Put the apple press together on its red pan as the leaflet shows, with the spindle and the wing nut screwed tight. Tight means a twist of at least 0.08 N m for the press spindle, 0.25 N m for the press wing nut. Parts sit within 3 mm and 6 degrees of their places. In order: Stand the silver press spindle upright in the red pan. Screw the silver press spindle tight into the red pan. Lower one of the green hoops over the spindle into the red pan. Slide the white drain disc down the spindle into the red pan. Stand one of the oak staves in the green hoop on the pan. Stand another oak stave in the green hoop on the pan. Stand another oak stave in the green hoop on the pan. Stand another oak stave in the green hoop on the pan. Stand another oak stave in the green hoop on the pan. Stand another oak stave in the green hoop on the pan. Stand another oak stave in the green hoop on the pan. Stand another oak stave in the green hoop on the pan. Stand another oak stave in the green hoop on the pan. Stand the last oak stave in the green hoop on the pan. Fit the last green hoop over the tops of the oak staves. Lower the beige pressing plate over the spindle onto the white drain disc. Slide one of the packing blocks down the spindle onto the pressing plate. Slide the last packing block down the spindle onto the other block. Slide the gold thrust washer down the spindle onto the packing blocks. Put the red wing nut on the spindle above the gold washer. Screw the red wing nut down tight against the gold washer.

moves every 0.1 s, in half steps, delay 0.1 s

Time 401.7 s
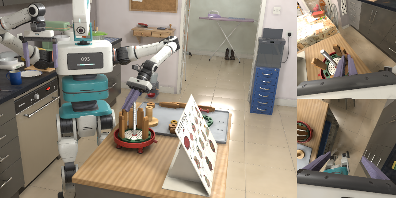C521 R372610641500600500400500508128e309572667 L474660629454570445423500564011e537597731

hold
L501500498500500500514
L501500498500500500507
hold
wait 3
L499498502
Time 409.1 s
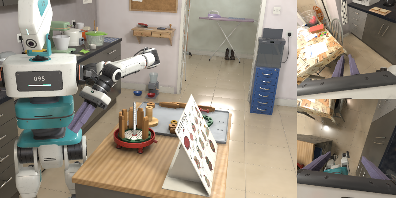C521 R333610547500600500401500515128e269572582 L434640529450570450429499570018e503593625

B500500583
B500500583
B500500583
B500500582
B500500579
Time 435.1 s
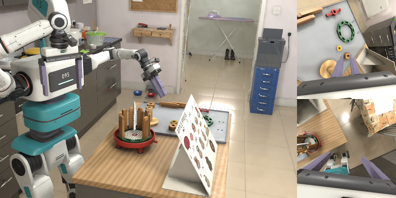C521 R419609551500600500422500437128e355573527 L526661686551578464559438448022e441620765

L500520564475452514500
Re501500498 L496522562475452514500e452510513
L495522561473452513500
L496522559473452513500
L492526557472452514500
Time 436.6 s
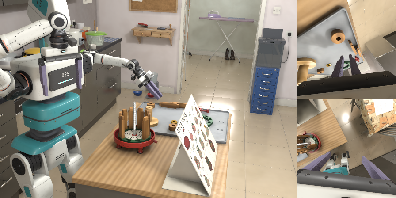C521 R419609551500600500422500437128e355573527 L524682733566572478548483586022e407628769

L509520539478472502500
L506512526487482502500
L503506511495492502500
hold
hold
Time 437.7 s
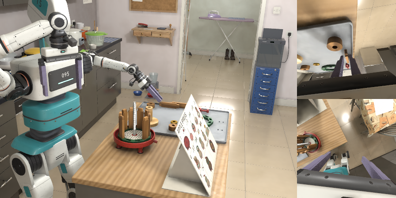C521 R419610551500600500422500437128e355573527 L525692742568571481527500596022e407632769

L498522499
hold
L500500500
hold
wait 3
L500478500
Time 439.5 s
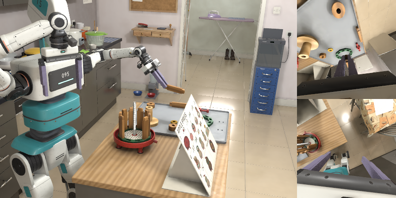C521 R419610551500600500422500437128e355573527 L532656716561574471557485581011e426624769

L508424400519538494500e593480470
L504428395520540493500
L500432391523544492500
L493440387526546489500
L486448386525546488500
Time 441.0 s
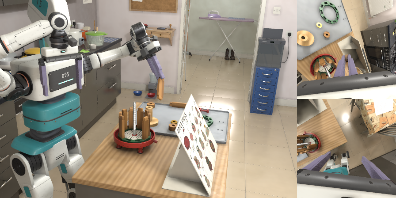C521 R419609551500600500422500437128e355573527 L517621632544584467567445450011e483600720

L447504426528544477500
L445510430528544477500
L442516435528542477500
L440522438529542475500
L438532442529542475500
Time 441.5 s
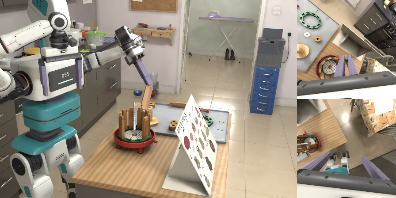C521 R419610551500600500422500437128e355573527 L503622612549582471528454416011e485592700

L437540444529540475500
L437550448529540475500
L438558451529540472500
L440566456528538474500
L443568463525534475500
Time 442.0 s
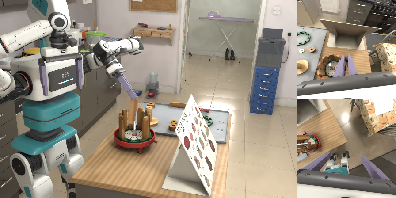C521 R419609551500600500422500437128e355573527 L484636596560575474479483404011e483590675

L454556471519526481500
L469540481514518487500
L484520491
L494506499501504498500
hold
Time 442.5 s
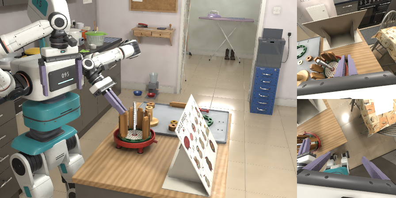C521 R419609551500600500422500437128e355573527 L475647590565571473461500408011e480591665

L502500501
L502502501
L506508510
L513514523
L518524535
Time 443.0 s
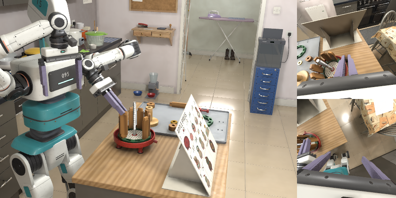C521 R419610551500600500422500437128e355573527 L476648591565570472461500408011e481591666

L517528541502498501500
L515524535
L511518526
L506512514
hold
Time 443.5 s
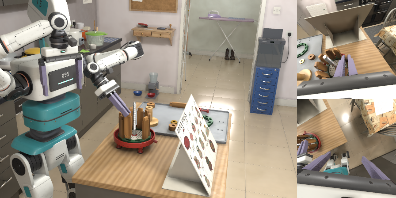C521 R419609551500600500422500437128e355573527 L480654600565571473461500408011e484594674

hold
hold
hold
hold
L498504499
L498508499
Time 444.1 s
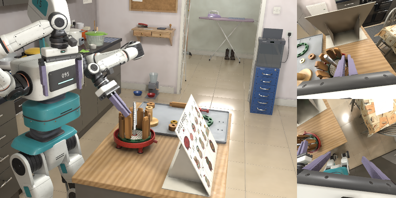C521 R419609551500600500422500437128e355573527 L480655600565571473462500408011e485595675

L500512500
L500512500
L500512500
L500512500
L500512500
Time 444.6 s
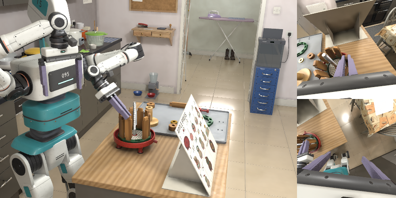C521 R419609551500600500422500437128e355573527 L480658600565571473462500408011e485596674

L500512500
L500510500
L500510500
L500510500
hold
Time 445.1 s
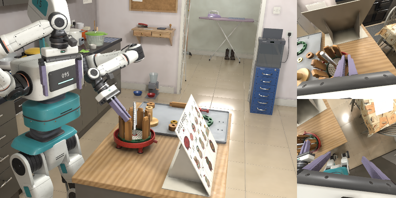C521 R419609551500600500422500437128e355573527 L480661600565571473461500408011e485598674

hold
L500500500
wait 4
L500500500500500500514
L500500500500500500507
hold
hold
hold
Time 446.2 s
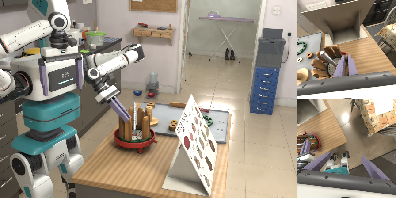C521 R419609551500600500422500437128e355573527 L480661600565571473461500408018e485598673

hold
L500492500
L496472503
L501450507495494502500
L518434512484482505500
L541432517475470509500
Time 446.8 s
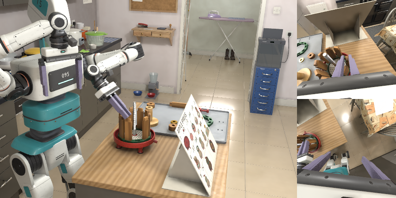C521 R419609551500600500422500437128e355573527 L480655601565571473463499407018e485595675

L560444523468464513500
L575456529464462512500
L580464536464460512500
L584468547462460511500
L587476558462460511500
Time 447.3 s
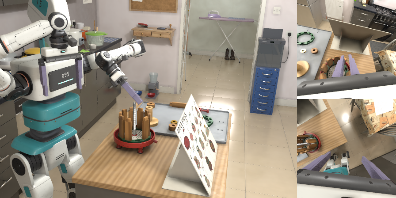C521 R419609551500600500422500437128e355573527 L496640608567570474496468405018e487595692

L587482570464460512500
L585486582464462512500
L581490591465464511504
L575496597466464509500
L568498602468466510500
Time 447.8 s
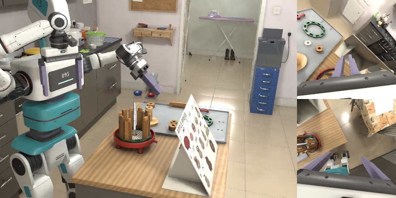C521 R419609551500600500422500437128e355573527 L519636629568569474533440427018e484604719

L560502607468466510500e451528596
L553502612468466510500
L543506614468466510500
L535508616468466510500
L527510619466466509500
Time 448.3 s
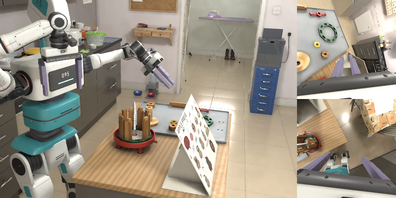C521 R419609551500600500422500437128e355573527 L535636658570567475558427464022e470613745

L517514620463464510500
L509516618462464511500
L501520612462464511500e410526549
L496524605462462511500e416526539
L492530596460462510500e418528531
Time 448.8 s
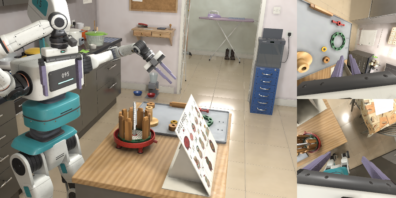C521 R419610551500600500422500437128e355573527 L539640691572565476569429512022e446620763

L489536587460462510500
L487544579459462512500
L486552572459464512500
L492560570460464510500
L499568570460464510500e445524505
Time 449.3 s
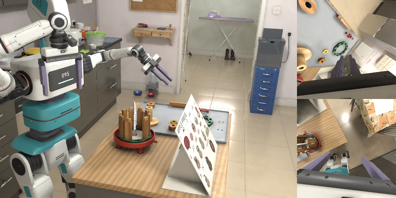C521 R419610551500600500422500437128e355573527 L535651714573564477562450560022e424626769

L508576570460464510500e462526500
L519584571460464510500e476522498
L524588570463468510500e490518497
L524588565468472510500e504514497
L523574555474476506500e508512498
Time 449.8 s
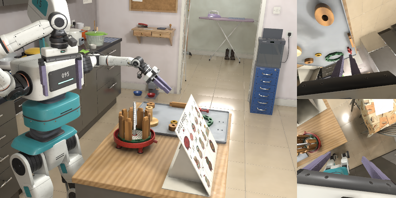C521 R419609551500600500422500437128e355573527 L538672733575562477540484590022e415632769

L518554539482482504500e508512498
L510532524489490503500e508508498
L503514511
hold
hold
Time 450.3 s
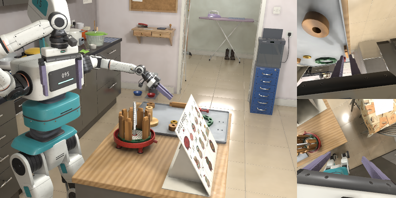C521 R419609551500600500422500437128e355573527 L542685742576562478528501596022e417635768

hold
hold
L501518498
L501538498
L500544500500498500500
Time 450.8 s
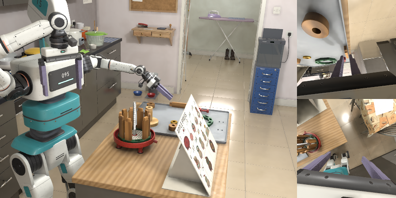C521 R419609551500600500422500437128e355573527 L542687742576562478528500596022e417635768

L500538500500498500478
L500524500e501508498
hold
hold
hold
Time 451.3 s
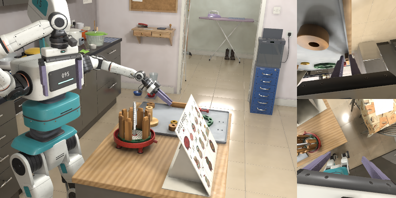C521 R419609551500600500422500437128e355573527 L542695742576562479527500596022e419636768

hold
hold
hold
L500478500
L503456495500502500500
L512444470504510500500
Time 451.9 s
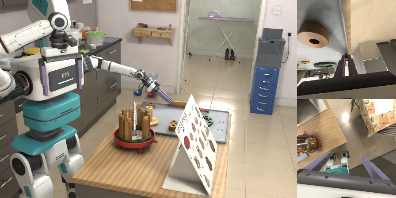C521 R419609551500600500422500437128e355573527 L542692742576562479527500596011e418636768

L523442440509518500500e537484499
L531452412514526503500e559480495
L534462394517532502500e576476489
L533466384518536501500e582474483
L527468383518536501500
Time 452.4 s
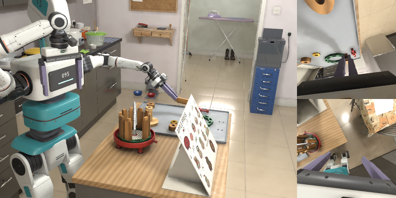C521 R419609551500600500422500437128e355573527 L549679721569566470548490587011e430630767

L520468382521536500500
L514470381521538500500
L507470381522538498500
L501470380522538498500
L494470381524538497500
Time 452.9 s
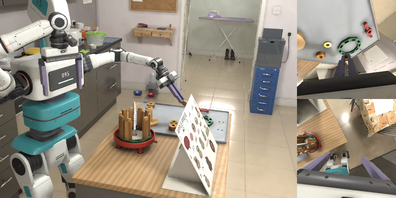C521 R419610551500600500422500437128e355573527 L554670689557573462574475562011e452621759

L489472381526538498500
L482472381527540496500
L476472385527540496500e560456430
L469472388528540495500
L464472390529540493500
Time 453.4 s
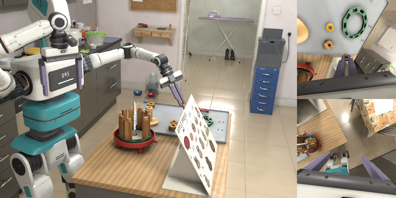C521 R419610551500600500422500437128e355573527 L550663657544582463590462522011e472611742

L457474390532540492500
L453474393532540492500
L446476398534540491500e530450398
L441478403534540491500e520448395
L437478410535540489500
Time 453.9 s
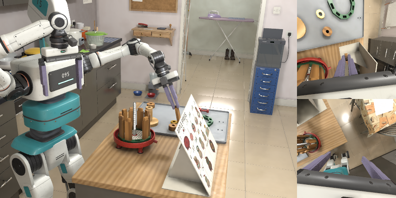C521 R419609551500600500422500437128e355573527 L535656625537590476585456470011e484595712

L434480417536540488500
L431482422536540488500
L430484428538538489500
L427484433539538487500
L427486438537538486500
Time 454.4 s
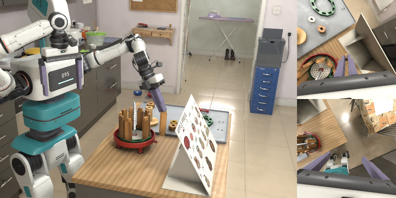C521 R419609551500600500422500437128e355573527 L519651605541591492564465431011e484588688

L427488445538536484500e458470400
L426490451538534484500
L427490459538532484500
L432492466535530485500
L448496474530522487500
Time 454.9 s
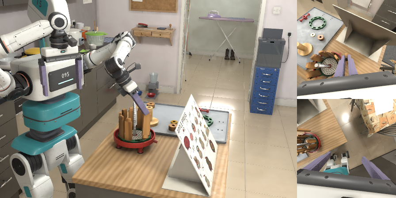C521 R419609551500600500422500437128e355573527 L499648592554584509533489406011e473581661

L464498483521516491500
L482498491509508496500
L495498497503502499500
hold
hold
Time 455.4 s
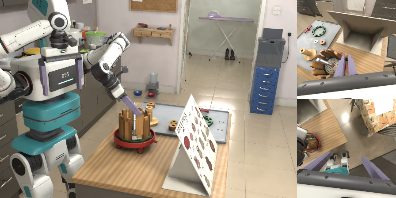C521 R419609551500600500422500437128e355573527 L492647588560579515523500403011e466580651

L498510512
L496518525
L494526537
L491528543
L491526538
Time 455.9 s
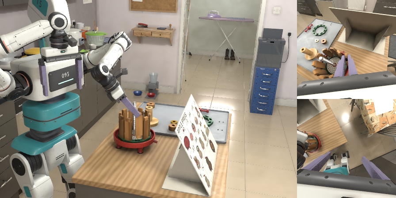C521 R419609551500600500422500437128e355573527 L491652594560579514523500403011e468580654

L494518528
L497510514
hold
hold
hold
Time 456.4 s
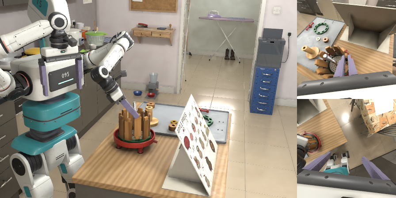C521 R419609551500600500422500437128e355573527 L490655599560579514524500403011e471580658

hold
L500502500
L500506500501502498500
L500510500
L500512500
L499510502
L499510502
